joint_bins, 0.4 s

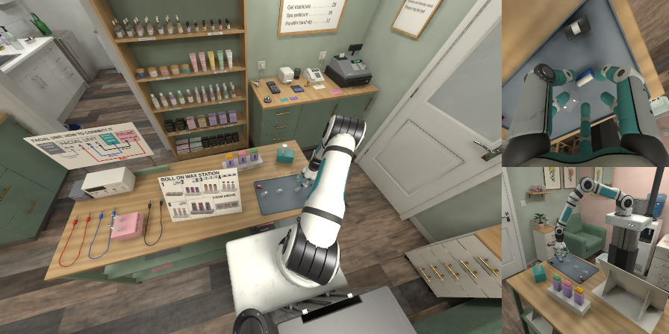R joints 38 63 90 0 27 145, 499 -336 65, 0 0 -100, -100 6 0, 56, tips 0 -36 146, 35 -11 147, 21 29 147, -21 29 147, -35 -12 147. Torso joints 925. Base. Head -14 53. Camera 15 166 1003, 59 -15 -80, -25 -97 0

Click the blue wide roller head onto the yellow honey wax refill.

128 133 125 128 126 128 91 128 128 128 128 128 128 128 128 128 128 128 128 128 128 128 128 128 128 128 128 128
